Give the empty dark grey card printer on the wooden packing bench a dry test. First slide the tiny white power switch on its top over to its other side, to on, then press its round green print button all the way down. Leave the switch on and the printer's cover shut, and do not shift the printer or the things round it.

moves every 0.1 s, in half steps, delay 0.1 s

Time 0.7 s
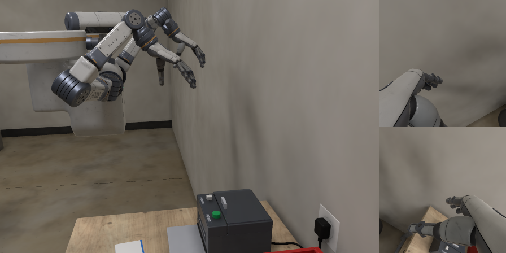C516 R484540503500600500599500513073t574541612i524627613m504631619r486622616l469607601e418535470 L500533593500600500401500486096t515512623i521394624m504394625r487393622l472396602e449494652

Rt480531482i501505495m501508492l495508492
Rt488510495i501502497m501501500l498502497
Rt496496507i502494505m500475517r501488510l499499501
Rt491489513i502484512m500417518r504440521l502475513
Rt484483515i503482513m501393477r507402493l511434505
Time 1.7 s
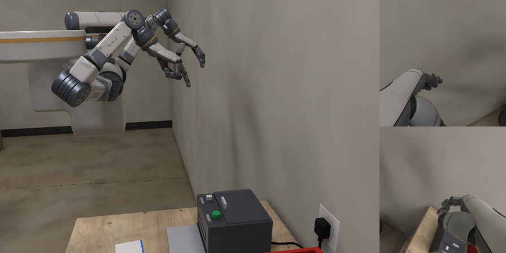C516 R484540503500600499599500513000t533582595i529609622m505540566r490537562l477537560e418535470 L500533593500600500401500486096t515512623i521394624m504394625r487393622l472396602e449494652

R500500500t500497500
hold
Rt500499500l500500499
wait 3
R501500498
R504504495500502500500
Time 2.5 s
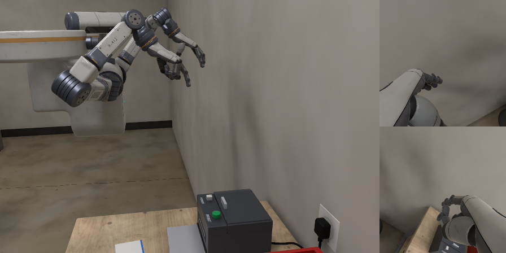C516 R484540503500600500599500513000t533578594i529609621m505540564r490538559l478538554e418535470 L500533593500600500401500486096t515512623i521394624m504394625r487393622l472396602e449494652

R510508487502506501500
R516512480504510501500e498506499
R522518472504514501500e498508499
R526526464506516502500e496510499
R527534455505520504500e498512499
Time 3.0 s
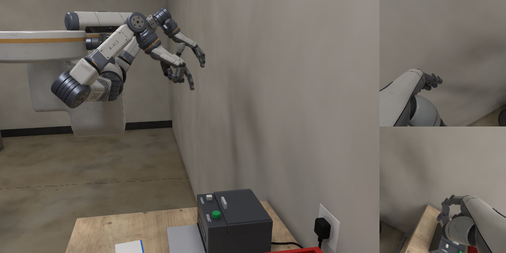C516 R487542499499600502600501507000t533578594i529609621m505540564r490538559l478538554e417536470 L500533593500600500401500486096t515512623i521394624m504394625r487393622l472396602e449494652

R528540448505522504500e496512499
R528548441505524504500e493514499
R527556437503524505500e491520498
R522564436501524506500e493516499
R517568437499524507500e493516499
